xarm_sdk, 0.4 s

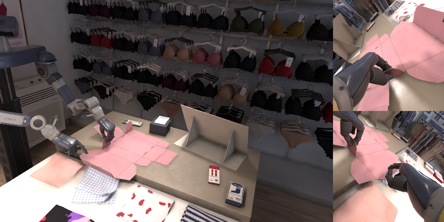R 604 -84 78, 4 16 -99, 92 38 10, 0, tips 33 78 95, 29 110 122, 6 40 64, -9 37 59, -22 38 55. L 627 146 52, 0 0 -100, -100 -5 0, 0, tips 15 -39 124, 23 -50 125, 5 -52 125, -10 -42 56, -22 -42 51. Base. Camera 1460 -783 820, -40 82 -41, 88 46 7
right.set_servo_cartesian([603.9, -83.8, 78.0, 174.1, -7.7, 113.1])
right.set_gripper_position(0)
right.move_thumb(33.0, 78.3, 94.6)
right.move_index(28.8, 110.2, 121.6)
right.move_middle(5.6, 40.1, 63.7)
right.move_ring(-9.5, 37.4, 58.5)
right.move_little(-21.9, 37.7, 54.5)
left.set_servo_cartesian([627.4, 146.1, 52.1, -179.9, -0.2, -86.9])
left.set_gripper_position(0)
left.move_thumb(14.6, -38.8, 123.7)
left.move_index(23.5, -50.0, 125.4)
left.move_middle(5.1, -51.7, 124.9)
left.move_ring(-10.1, -42.5, 56.2)
left.move_little(-21.8, -41.9, 51.2)
base.move(0.0, 0.0, 0.0)

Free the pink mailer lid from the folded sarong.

right.set_servo_cartesian([605.6, -102.3, 46.8, 174.0, -7.9, 115.3])
right.move_index(28.8, 110.1, 121.6)
right.move_middle(5.6, 40.1, 63.6)
right.move_ring(-9.6, 37.4, 58.4)
right.move_little(-21.8, 37.9, 54.7)
left.set_servo_cartesian([627.3, 146.0, 52.3, -179.9, -0.1, -86.9])
left.move_thumb(18.4, -66.1, 110.6)
left.move_index(18.8, -33.6, 117.4)
left.move_middle(5.2, -40.0, 118.0)
left.move_ring(-10.6, -42.0, 56.7)
left.move_little(-21.2, -41.0, 51.9)
base.move(-0.1, 0.1, 0.0)
